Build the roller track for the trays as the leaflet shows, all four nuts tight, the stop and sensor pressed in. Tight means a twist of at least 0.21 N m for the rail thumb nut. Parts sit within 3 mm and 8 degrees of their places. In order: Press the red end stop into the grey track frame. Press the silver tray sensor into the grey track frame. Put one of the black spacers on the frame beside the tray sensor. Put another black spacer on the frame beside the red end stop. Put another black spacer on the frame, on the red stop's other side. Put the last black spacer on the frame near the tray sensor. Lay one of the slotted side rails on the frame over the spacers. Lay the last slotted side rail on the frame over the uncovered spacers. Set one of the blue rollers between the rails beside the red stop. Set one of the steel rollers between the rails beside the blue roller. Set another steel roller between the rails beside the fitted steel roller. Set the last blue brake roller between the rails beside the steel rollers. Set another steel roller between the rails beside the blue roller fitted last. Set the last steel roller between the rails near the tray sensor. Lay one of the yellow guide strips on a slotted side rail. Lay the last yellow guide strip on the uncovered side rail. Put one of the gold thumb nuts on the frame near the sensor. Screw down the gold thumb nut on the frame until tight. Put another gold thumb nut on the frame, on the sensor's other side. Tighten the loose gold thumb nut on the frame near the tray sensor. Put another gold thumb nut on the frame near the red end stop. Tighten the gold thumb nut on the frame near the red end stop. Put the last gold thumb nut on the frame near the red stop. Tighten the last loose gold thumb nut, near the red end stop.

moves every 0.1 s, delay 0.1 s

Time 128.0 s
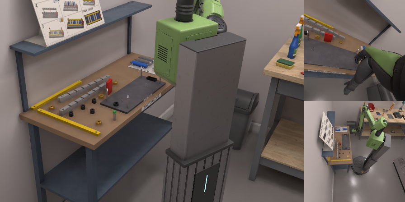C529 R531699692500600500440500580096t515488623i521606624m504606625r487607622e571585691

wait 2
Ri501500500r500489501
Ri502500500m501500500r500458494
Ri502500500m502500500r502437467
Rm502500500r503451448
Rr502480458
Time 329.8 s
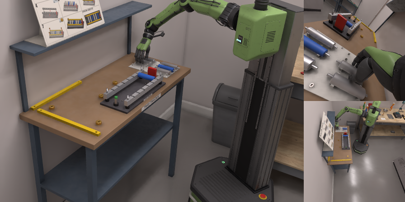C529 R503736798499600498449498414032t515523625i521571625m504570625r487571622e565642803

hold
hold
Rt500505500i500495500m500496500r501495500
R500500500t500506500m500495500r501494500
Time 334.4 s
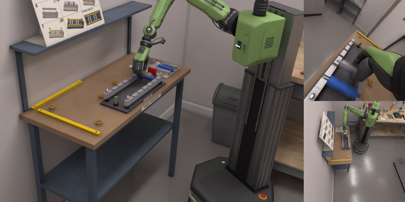C529 R502719715503600501452502413021t514528625i521565625m504565625r487565622e544617771

hold
R500499500
hold
hold
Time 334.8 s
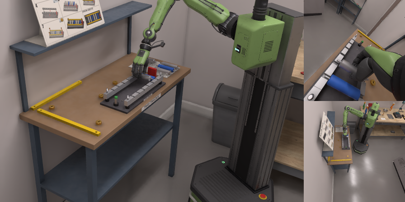C529 R502721715503600500452502412021t514528625i521565625m504565625r487565622e544618771

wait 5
Rt501529489i500485495
hold
hold
R501502500501499501500
R502505500503499501500
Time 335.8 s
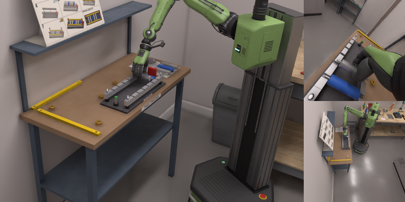C529 R502721715503600500452502412021t515528624i522565625m504565625r487565622e544618771

R502508499504500499500
R501508498505501498500
R500508498505501499500
R499507499505500499500
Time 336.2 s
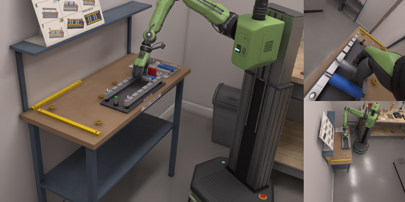C529 R502725715504600507452508413021t515528624i522565625m504565625r487565622e541617765

R500505500504500499500
R500503500
hold
hold
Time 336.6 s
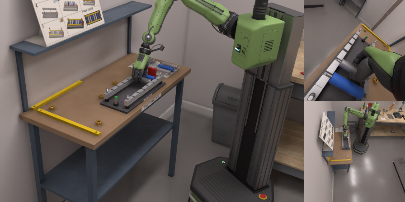C529 R502727715505599511452512413021t515528624i522565625m504565625r487565622e540617761

R500500499500500499500
hold
R500500500500500500500
hold
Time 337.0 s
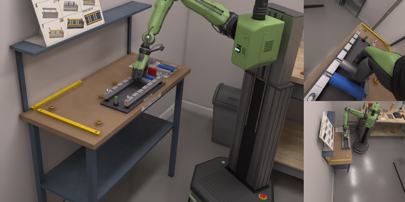C529 R502727715506599511452513413021t515528624i522565625m504565625r487565622e540617761

hold
Rt500522493i499488497m500494498
Rt500508498i500496499m500498499r500499500
Rt500499500i500501500m500501500r500501500
Rt500498500i500502500m500502500r500502500
Rt500497500i500503500m500503500r500503500
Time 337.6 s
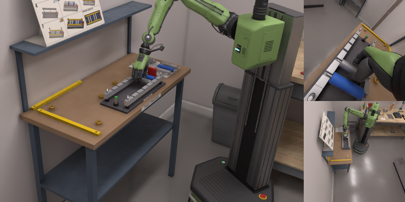C529 R502727715506599511452513413025t515526625i522566626m504566626r487566622e540617761

Rt500496500i500504500m500504500r500504500
Rr500505500
Rr500503499
hold
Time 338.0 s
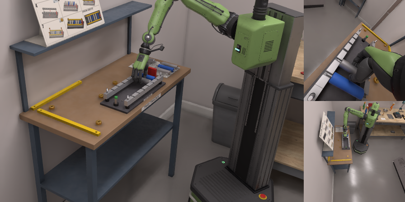C529 R502727715506599511452513413033t515523625i522570626m504571626r487571622e540617761

hold
Rt500501500
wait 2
R500498500
R500491500e500491500
R501483500e500483500
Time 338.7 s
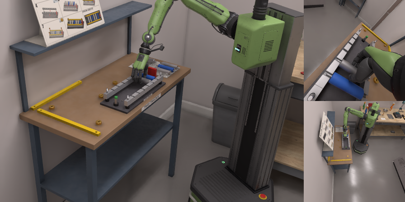C529 R502725715506599511452513413032t515523625i522571626m504571626r487572621e540616761

R501477500e500478501
R501476500e500477501
R500479500e500479500
R500486500e500485500
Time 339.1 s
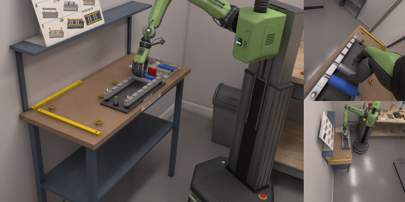C529 R502716715506599511452513413032t515523625i522571626m504571626r487572621e540606761

R500494500
hold
hold
hold
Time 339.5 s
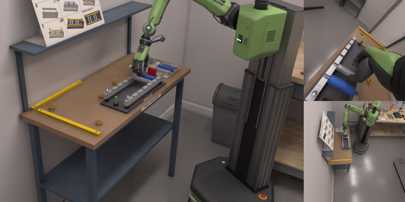C529 R502714715506599511452513413032t515523625i522571626m504571626r487572621e540605761

R500495500499498499500
R500490500497496499500
R500488501497496498500
R500490501497497498500
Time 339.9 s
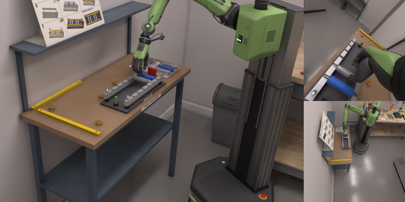C529 R502711715507599508456510411032t515523625i522571626m504571626r487572621e541604764

hold
R501498500500499500500
hold
hold
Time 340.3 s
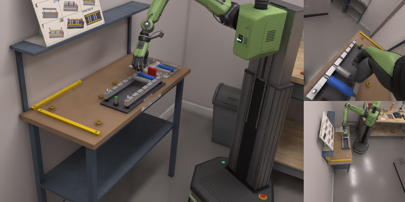C529 R502709715507599507457510410032t515523625i522571626m504571626r487572621e542603765

hold
hold
B501500497
R500500499 B505500487
B510500473
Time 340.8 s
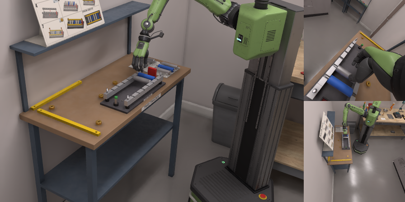C529 R502710716508599507457510410032t515523625i522571626m504571626r487572621e542603766

R499501500 B516499459
B520499447
R499501501 B524499439
B526498432
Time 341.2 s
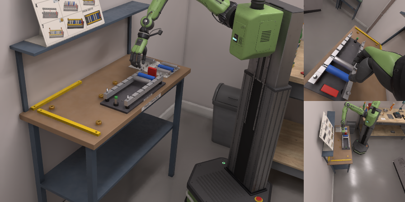C529 R498710733508599506445510417032t515523625i522571626m504571626r487572621e545604778

R500500500499500500500 B528498427
B528498427
B527498430
B525498434
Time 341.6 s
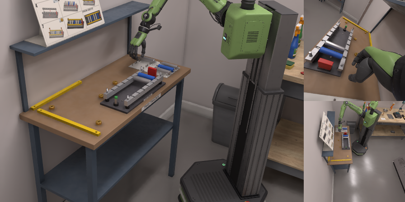C529 R497710760509600503428509431032t515523625i522571626m504571626r487572621e553604795

R500500500 B522499442
B518499451
B514499463
R500499499 B509500476
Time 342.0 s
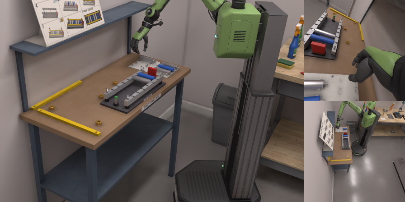C529 R500710781510600502418509444032t515523625i522571626m504571626r487572621e560604805

hold
R500499498
R501499498
hold
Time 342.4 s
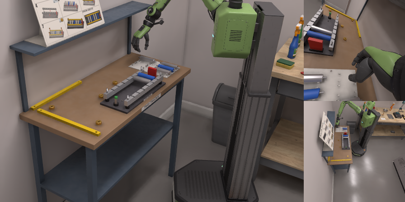C529 R500710784510600502417509446032t515523625i522571626m504571626r487572621e560604806

hold
hold
hold
R502500499500499500500
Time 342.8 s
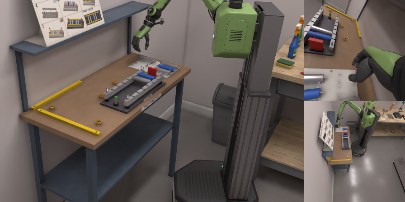C529 R500710784510600501416509446032t515523625i522571626m504571626r487572621e560604806

R510505494499496500500
R520510488499492500500
R529514484498487501500
R534516481497484502500
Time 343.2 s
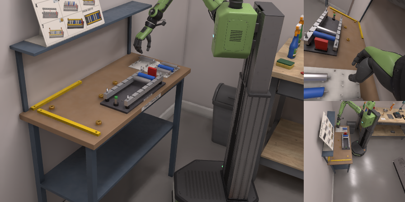C529 R506713780509600501421508439032t515523625i522571626m504571626r487572621e563606808

R537517480498484502500
R537518481498484502500
R535516484496484503500
R531515488495486504500
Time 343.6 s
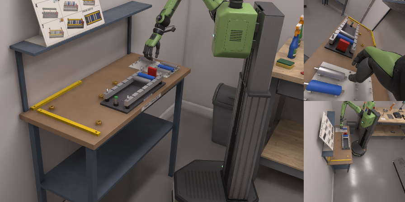C529 R521720771506600499438503422032t515523625i522571626m504571626r487572621e569614814

R525514492498489503500
R518513495502492501500
R510509497504496500500
R504506498505499499500
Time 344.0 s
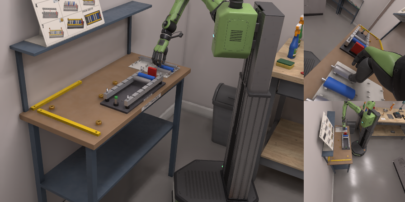C529 R530726768502600499450500413032t515523625i522571626m504571626r487572621e570618816

R501504499504500499500
R501502500503500499500
hold
hold
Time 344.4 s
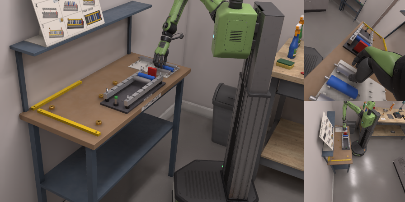C529 R531727768503600504451505413032t515523625i522571626m504571626r487572621e567617814

hold
hold
hold
R499501499503501499500
R499502499505501498500
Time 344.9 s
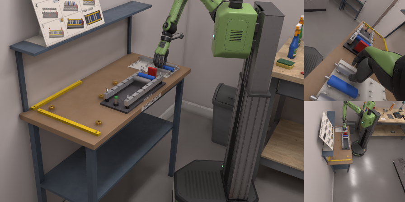C529 R531728768504600506450507414032t515523625i522571626m504571626r487572621e566616814

R499502499504501499500
hold
hold
hold
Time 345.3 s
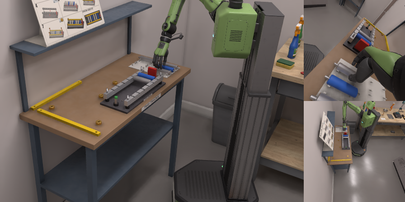C529 R531728768505599509449511414032t515523625i522571626m504571626r487572621e563615812

R500502499
R500508499e499508499
R500516499e499515499
R500520500e499520499
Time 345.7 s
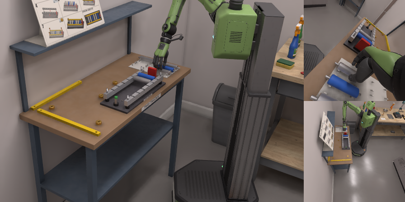C529 R531732767505599509450511414032t515523625i522571626m504571626r487572621e563618812

R499517500e500517499
R499508500
hold
hold
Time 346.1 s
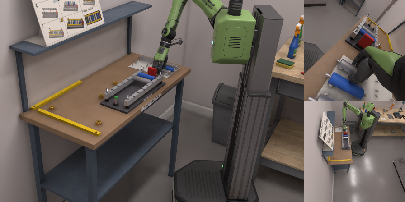C529 R531736768505599509450511414032t515523625i522571626m504571626r487572621e563623812

hold
hold
Rt500503500i499496500m500497500r500498500
Rt500506500i499494500m500494500r500496500
Ri500494500r500496500
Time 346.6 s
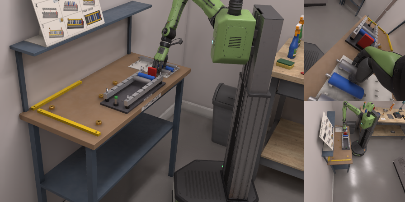C529 R531736768505599509449511414029t515525625i521569626m504569626r487571621e563623812

Rt500503500i500494500m500494500r500496500
Rt501509498i500494499m500497499r500492500
Rt502520493i499489496m501495497
Rt503530489i499485494m501493496r500497499
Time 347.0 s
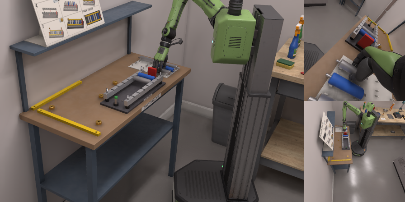C529 R531736768505599509450511414023t515526625i521565626m504566626r487565622e563623812

Rt503529489i499484494r501495498
Rt503529489i500483494m500492497
Rm500491497r501496499
hold
hold
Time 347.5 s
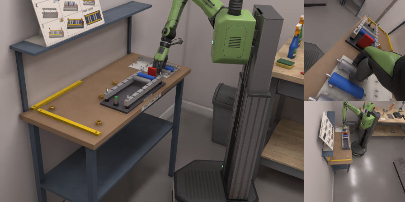C529 R531736768505599509450511414022t516528624i521565626m504566625r488565622e563623812

R500496499e499496499
R500488499e499488499
R500480500e500481500
R501476500e500477500
R501477500e500477500
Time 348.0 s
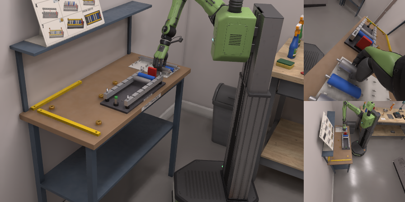C529 R531730768505599509450510414021t516528624i521565626m504565625r488565622e563616812

R501482500e500482500
R500491500
hold
Rt501528489m500492497r500496499
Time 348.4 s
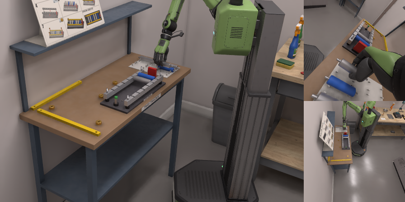C529 R531724768505599509449510414021t516528624i521565626m504565625r488565622e564611812

hold
hold
R491497507498502501500
R482494517496504503500
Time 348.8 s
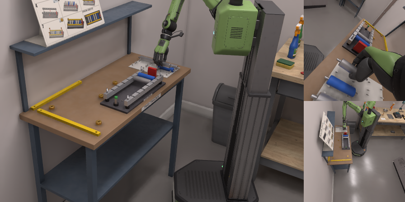C529 R530724769505600508449509415021t516528624i521565626m504565625r488564622e564611813

R475491526494506504500
R472488532492507505500
R472486535491508505500
R476484537492508505500
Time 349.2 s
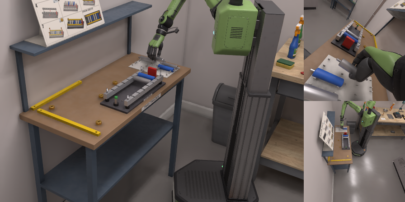C529 R519719782498600497440496420021t516528624i521565626m504565625r488564622e575615818

R479483538492507506500
R482482539492507506500t500528490r500495498
R485483539492507506500
R488483537493506506500
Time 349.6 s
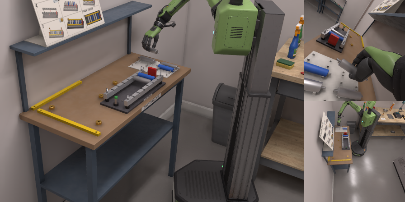C529 R511712798488598486433481428021t516528624i521565626m504565625r487564621e585621823

R492486530494505506500
R495489522496503504500
R497493512498502502500
hold
